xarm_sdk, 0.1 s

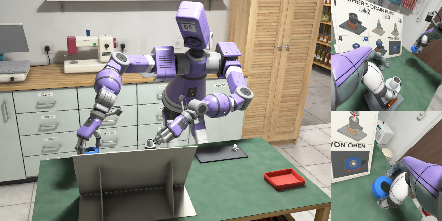R 601 -587 958, 0 0 -100, 62 -78 0, 52, tips 15 13 124, 24 81 125, 6 79 125, -10 43 56. L 522 -292 959, -27 -74 -62, -94 34 1, 62, tips 15 -8 125, 24 -86 125, 6 -85 125, -10 -41 66. Base. Camera 1862 -552 1650, -90 20 -38, 20 98 2
right.set_servo_cartesian([601.0, -587.4, 957.6, 179.8, -0.2, 38.4])
right.set_gripper_position(459)
right.move_thumb(15.5, 13.0, 124.4)
right.move_index(23.7, 80.8, 125.2)
right.move_middle(6.0, 78.8, 125.1)
right.move_ring(-10.2, 43.1, 56.1)
left.set_servo_cartesian([521.7, -292.3, 959.5, 179.5, -51.7, -109.8])
left.set_gripper_position(549)
left.move_thumb(15.4, -8.2, 124.5)
left.move_index(23.8, -85.6, 125.3)
left.move_middle(6.4, -85.0, 125.3)
left.move_ring(-9.8, -40.6, 66.5)
base.move(0.0, 0.0, 0.0)

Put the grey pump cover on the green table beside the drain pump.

right.set_servo_cartesian([601.1, -587.2, 957.8, 179.8, -0.2, 38.4])
right.set_gripper_position(325)
right.move_thumb(15.6, 26.1, 123.2)
right.move_index(23.5, 74.5, 124.6)
right.move_middle(6.5, 72.7, 123.5)
right.move_ring(-10.2, 43.2, 56.1)
left.set_servo_cartesian([515.9, -310.6, 943.8, 179.7, -51.7, -109.8])
left.set_gripper_position(510)
left.move_thumb(15.3, -11.3, 124.6)
left.move_index(23.8, -82.5, 125.4)
left.move_middle(6.4, -82.2, 125.3)
left.move_ring(-9.8, -40.6, 65.5)
